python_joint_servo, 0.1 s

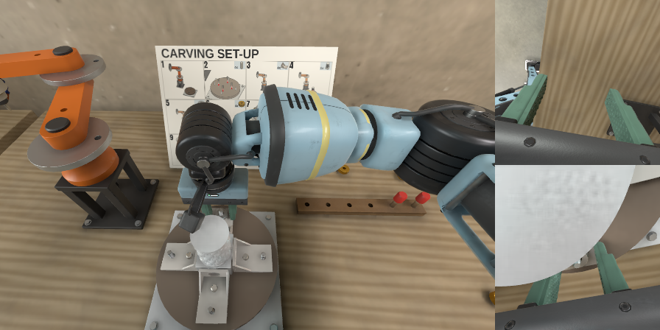R joints 115 6 -89 98 -96 91 94, 419 55 66, 0 0 -100, 2 100 0, 37. L joints 106 113 -56 133 -72 100 -68, 261 480 207, 1 1 -100, 100 -2 1, 68. Torso joints 354. Base. Head 0 50. Camera 209 0 470, 64 0 -77, 0 -100 0
right.servo_j([2.005, 0.096, -1.556, 1.719, -1.669, 1.590, 1.640])
right.gripper.move(0.037)
left.servo_j([1.853, 1.978, -0.983, 2.313, -1.263, 1.754, -1.193])
left.gripper.move(0.068)
torso.move(0.354)
base.move(0.000, 0.000, 0.000)
head.move(-0.001, 0.873)

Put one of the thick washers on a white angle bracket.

right.servo_j([2.012, 0.099, -1.548, 1.720, -1.660, 1.596, 1.638])
right.gripper.move(0.038)
head.move(0.001, 0.873)
